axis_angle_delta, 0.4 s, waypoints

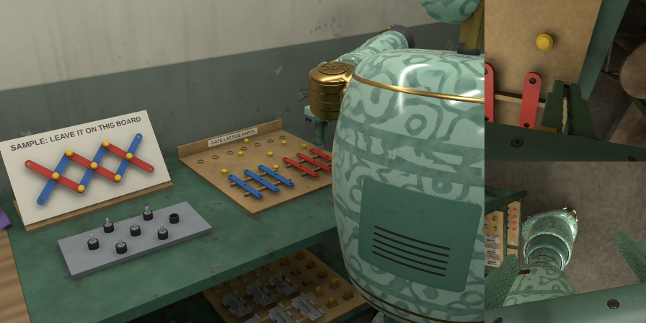R 344 -201 332, 0 0 -100, 0 -100 0, 110. L 473 456 47, 0 0 -100, 93 -37 0, 7. Base. Camera -804 -140 628, 74 53 -42, 57 -82 -3

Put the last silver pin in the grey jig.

right position: 0.0 0.0 0.0
left position: -4.5 1.0 4.3; rotation: 0.14 -0.40 -0.90 0.1; gripper: 0.5
base: 0.0 0.0 0.0
